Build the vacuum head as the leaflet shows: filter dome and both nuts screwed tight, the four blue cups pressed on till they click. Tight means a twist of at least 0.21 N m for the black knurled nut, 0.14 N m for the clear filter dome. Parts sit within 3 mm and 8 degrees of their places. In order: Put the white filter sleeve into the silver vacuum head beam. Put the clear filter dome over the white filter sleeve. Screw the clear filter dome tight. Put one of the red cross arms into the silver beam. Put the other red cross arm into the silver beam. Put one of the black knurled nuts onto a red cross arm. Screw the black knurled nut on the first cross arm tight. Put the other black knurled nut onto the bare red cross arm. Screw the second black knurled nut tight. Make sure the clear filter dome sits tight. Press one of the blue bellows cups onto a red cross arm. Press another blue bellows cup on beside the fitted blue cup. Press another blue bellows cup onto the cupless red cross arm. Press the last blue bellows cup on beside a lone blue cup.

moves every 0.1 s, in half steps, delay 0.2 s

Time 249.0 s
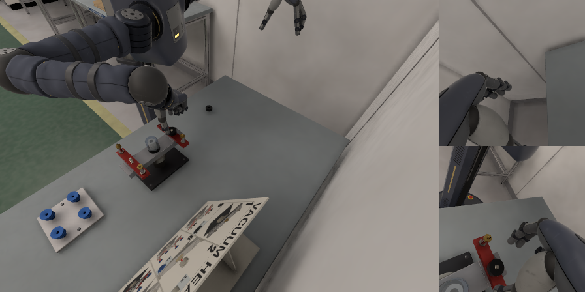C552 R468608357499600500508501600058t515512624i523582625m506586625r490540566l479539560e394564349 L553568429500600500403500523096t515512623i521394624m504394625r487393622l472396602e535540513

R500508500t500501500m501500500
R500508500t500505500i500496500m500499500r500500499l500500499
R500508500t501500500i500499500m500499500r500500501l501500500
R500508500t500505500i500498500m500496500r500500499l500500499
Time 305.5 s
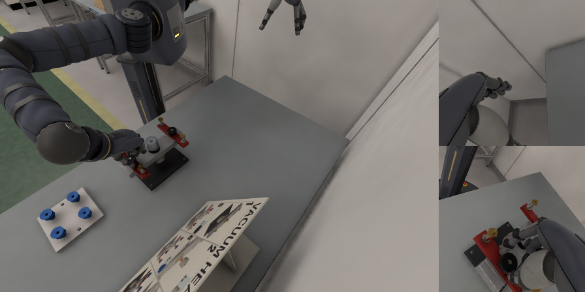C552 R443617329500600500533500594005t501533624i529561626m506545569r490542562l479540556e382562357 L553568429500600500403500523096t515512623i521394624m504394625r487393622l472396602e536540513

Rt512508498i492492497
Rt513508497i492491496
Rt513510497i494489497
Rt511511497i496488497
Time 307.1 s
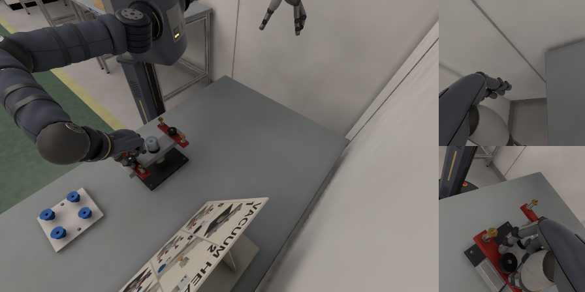C552 R443617329500600500533500594004t500534624i531560625m506545569r490542562l479540556e382562357 L553568429500600500403500523096t515512623i521394624m504394625r487393622l472396602e536540513

Ri495492498
Rt510506499i494492497
Rt511506498i494492497
R500502500t512507498i493492497
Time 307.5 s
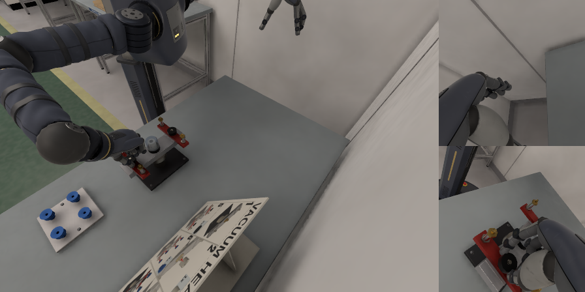C552 R443617329500600500533500594005t503533624i528561626m506545569r490542562l479540556e382562357 L553568429500600500403500523096t515512623i521394624m504394625r487393622l472396602e536540513

Rt512508497i493492496
Rt511509497i493491496
Rt510510497i494490497
Rt509511497i496489497
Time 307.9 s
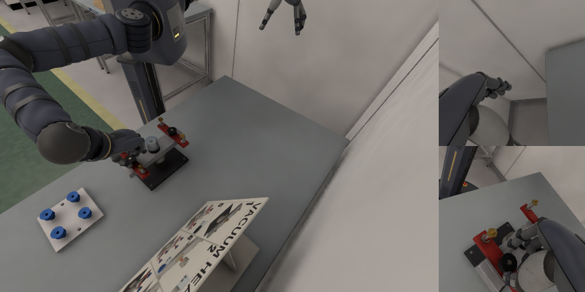C552 R443617329500600500533500594011t510529624i521565625m506545569r490542562l479540556e382562357 L553568429500600500403500523096t515512623i521394624m504394625r487393622l472396602e536540513

Rt504499500i497501500
Rt502496500i499504500
Rt500495500i500504500
Rt496497500i504503500
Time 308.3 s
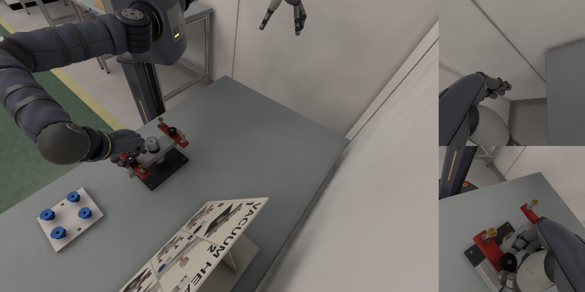C552 R443617329500600500533500594015t516526624i515567626m506545569r490542562l479540556e382562357 L553568429500600500403500523096t515512623i521394624m504394625r487393622l472396602e536540513

Rt489500500i510499500
Rt484505500i514495500
Rt485508500i513493500
Rt493509499i506492499
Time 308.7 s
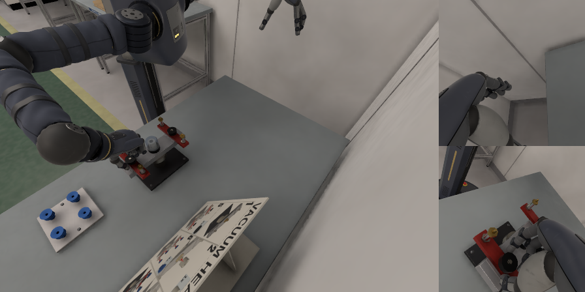C552 R443618329500600500533500594017t506525625i525568626m506545569r490542562l479540556e382562357 L553568429500600500403500523096t515512623i521394624m504394625r487393622l472396602e536540513

Rt503511499i499490498
Rt509512498i494488497
Rt510507500i494491498
Rt509506500
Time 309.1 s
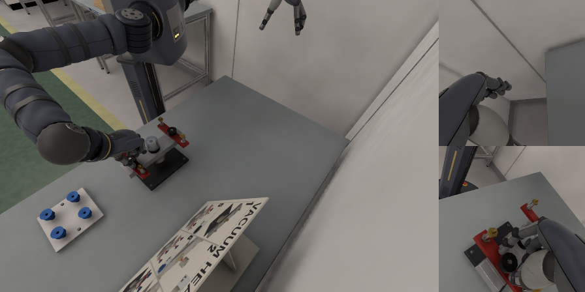C552 R443618329500600500533500594003t501535624i530560625m506545569r490542562l479540556e382562357 L553568429500600500403500523096t515512623i521394624m504394625r487393622l472396602e536540513

Rt510506499i495492497
Rt510506499i494492497
Rt511506498i493493497
Rt512507498i492492497
